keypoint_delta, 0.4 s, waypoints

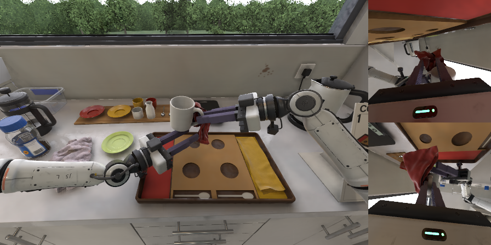R 57 283 375, -87 40 30, -33 -1 -94, 14. L 22 357 376, 79 2 61, -61 0 79, 40. Base. Head -3 39. Camera 470, 0 63 78, 100 0 0

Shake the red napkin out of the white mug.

R501501499493496488502496514 L504499502500502500500502500 B500500500
